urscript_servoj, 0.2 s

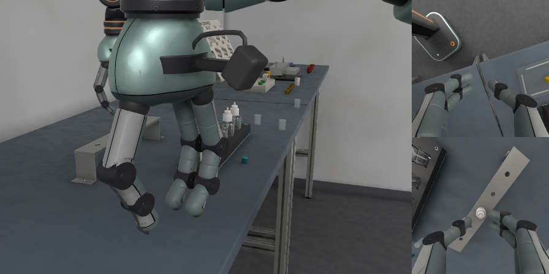R joints 35 1 56 1 -91 -21, 596 -246 967, 0 0 -100, 94 35 0, 29, tips 0 -24 146, 12 23 146, -12 23 146. L joints 2 22 107 23 -108 -120, 421 333 1013, 0 0 -100, 60 80 0, 26, tips 0 22 146, 12 -21 146, -12 -21 147. Torso joints 925. Base. Camera 374 656 1164, 5 -96 -28, -100 -5 0
servoj([0.6085, 0.0152, 0.9766, 0.0102, -1.5842, -0.3699]) # right
rq_move(196) # right
set_thumb([0.000, -0.024, 0.146]) # right
set_index([0.012, 0.023, 0.146]) # right
set_middle([-0.012, 0.023, 0.146]) # right
servoj([0.0321, 0.3835, 1.8708, 0.4047, -1.8768, -2.0987]) # left
rq_move(203) # left
set_thumb([0.000, 0.022, 0.146]) # left
set_index([0.012, -0.021, 0.146]) # left
set_middle([-0.012, -0.021, 0.147]) # left
set_torso([0.925])
set_base([0.000, 0.000, 0.0000])

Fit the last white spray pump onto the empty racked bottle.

servoj([0.6061, 0.0167, 0.9742, 0.0117, -1.5769, -0.3678]) # right
rq_move(195) # right
servoj([0.0335, 0.3829, 1.8687, 0.4043, -1.8769, -2.0997]) # left
rq_move(202) # left
set_thumb([0.000, 0.022, 0.145]) # left
set_base([0.000, 0.000, 0.0002])
